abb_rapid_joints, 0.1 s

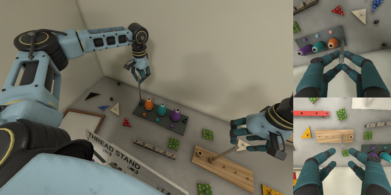R joints 77 54 -67 124 91 -105 -22, 388 -178 255, 0 0 -100, -1 100 0, 29, tips 19 -23 131, 19 23 131, -19 23 131, -19 -23 131. L joints 104 53 -105 89 -80 85 111, 521 283 229, 0 -3 -100, 24 97 -3, 5, tips 19 10 131, 19 -11 131, -19 -5 130, -19 5 130. Torso joints 739. Base. Head 28 50. Camera 122 37 634, 56 30 -77, 47 -88 0
T_ROB_R: MoveAbsJ [77.3,53.8,-66.6,123.7,90.9,-104.8,-22.3], vmax, fine, tool0;
T_ROB_R: g_MoveTo 29.5;
T_ROB_R: Set_thumb [18.7,-22.8,131.2];
T_ROB_R: Set_index [18.6,22.9,130.9];
T_ROB_R: Set_middle [-18.6,22.8,130.9];
T_ROB_R: Set_ring [-18.6,-23.2,130.8];
T_ROB_L: MoveAbsJ [104.2,53.3,-105.2,89.2,-80.0,85.4,110.8], vmax, fine, tool0;
T_ROB_L: g_MoveTo 4.7;
T_ROB_L: Set_thumb [18.5,9.9,130.5];
T_ROB_L: Set_index [18.6,-11.0,131.3];
T_ROB_L: Set_middle [-18.6,-4.7,129.8];
T_ROB_L: Set_ring [-18.6,4.9,129.7];
Set_torso [738.7];
Set_base [0.0,0.0,0.0];
Set_head [28.2,50.2];

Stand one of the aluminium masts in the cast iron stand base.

T_ROB_R: Set_thumb [18.7,-23.6,131.3];
T_ROB_R: Set_index [18.6,23.5,130.9];
T_ROB_R: Set_middle [-18.6,23.2,131.0];
T_ROB_R: Set_ring [-18.6,-23.3,130.9];
T_ROB_L: MoveAbsJ [104.1,53.5,-105.2,89.6,-80.2,85.2,110.9], vmax, fine, tool0;
T_ROB_L: g_MoveTo 0.0;
T_ROB_L: Set_thumb [18.5,-13.3,118.4];
T_ROB_L: Set_index [18.6,26.8,103.4];
T_ROB_L: Set_middle [-18.6,26.3,106.8];
T_ROB_L: Set_ring [-18.6,-25.7,107.0];
Set_base [-0.1,-0.1,0.0];
Set_head [28.0,50.2];
